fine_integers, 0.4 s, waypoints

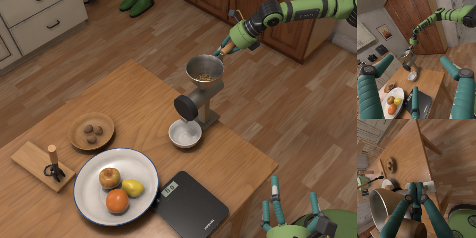R 558 -514 245, 66 -6 -75, -47 -81 -36, 5. L 474 86 416, -10 -99 -7, -99 10 -3, 102. Camera 663 406 1100, 3 -60 -80, -100 0 -5
55791,-51440,24478,-26435,8903,-10256,498,47432,8581,41600,11702,-13262,11246,10200

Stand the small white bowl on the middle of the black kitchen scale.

55844,-51797,24559,-26418,8925,-10248,5509,47457,8551,41586,11705,-13264,11240,10200
